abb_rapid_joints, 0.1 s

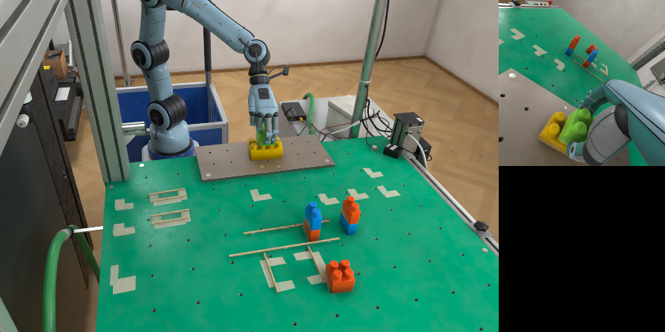R joints -45 -14 19 110 -38 46 70, 668 304 97, 0 0 -100, 100 -4 0, 49, tips 18 21 148, 28 88 149, 8 88 149, -12 51 67, -26 49 61. Camera 1792 -42 815, -78 20 -59, 23 97 3
MoveAbsJ [-44.8,-13.9,18.7,109.5,-38.4,45.7,69.8], vmax, fine, tool0;
g_MoveTo 49.4;
Set_thumb [17.8,21.2,148.0];
Set_index [27.9,88.3,148.9];
Set_middle [7.7,88.4,148.8];
Set_ring [-12.3,50.5,67.3];
Set_little [-25.9,48.8,60.6];

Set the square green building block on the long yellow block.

MoveAbsJ [-44.8,-13.9,19.1,109.7,-38.8,45.2,70.3], vmax, fine, tool0;
g_MoveTo 34.5;
Set_thumb [20.7,56.8,138.8];
Set_index [26.1,70.6,144.9];
Set_middle [6.7,70.8,143.7];
Set_ring [-12.6,50.9,67.2];
Set_little [-25.4,48.8,60.5];
